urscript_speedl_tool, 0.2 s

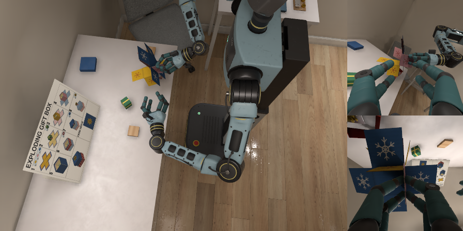R -40 1096 689, -85 51 -14, 11 -8 -99, 0, tips 19 -6 130, 19 5 130, -19 7 130, -19 -4 130. L -64 1061 502, -12 7 99, 85 -51 14, 44, tips 18 30 131, 19 -30 131, -19 -30 131, -19 30 131. Base. Camera 2118, 2 93 37, 100 -2 0

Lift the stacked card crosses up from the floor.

speedl(in_tool([0.000, 0.000, 0.000, 0.00, 0.00, 0.00]), a=5) # right
rq_move(255) # right
set_thumb([0.000, 0.000, 0.000]) # right
set_index([0.000, 0.000, 0.000]) # right
set_middle([0.000, 0.000, 0.000]) # right
set_ring([0.000, 0.000, 0.000]) # right
speedl(in_tool([0.000, 0.000, 0.000, 0.00, 0.00, 0.00]), a=5) # left
rq_move(153) # left
set_thumb([0.000, 0.000, 0.000]) # left
set_index([0.000, 0.000, 0.000]) # left
set_middle([0.000, 0.000, 0.000]) # left
set_ring([0.000, 0.000, 0.000]) # left
set_base([0.021, -0.005, 0.00])
